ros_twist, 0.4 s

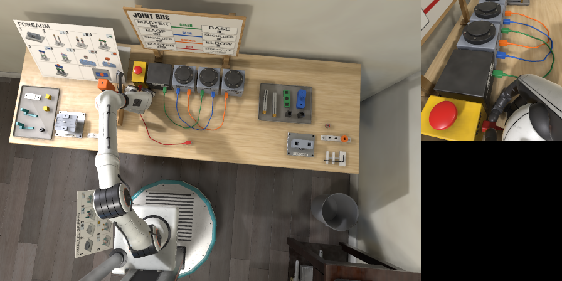R 747 103 837, 54 28 -79, -14 -90 -42, 2, tips 23 50 154, 28 81 157, 9 64 89, -14 61 79, -31 60 72. Base. Camera 322 -262 2205, 14 1 -99, 5 -100 0

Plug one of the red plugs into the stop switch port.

twist: {linear: {x: 0.002, y: -0.001, z: 0.000}, angular: {x: 0.00, y: 0.00, z: 0.00}}
gripper: {position: 0.006}
thumb: {thumb_x: 0.000, thumb_y: -0.016, thumb_z: 0.003}
index: {index_x: -0.003, index_y: 0.015, index_z: 0.004}
middle: {middle_x: 0.000, middle_y: 0.000, middle_z: 0.000}
ring: {ring_x: 0.000, ring_y: 0.000, ring_z: 0.000}
little: {little_x: 0.000, little_y: 0.000, little_z: 0.000}
cmd_vel: {linear: {x: 0.000, y: 0.000}, angular: {z: 0.000}}
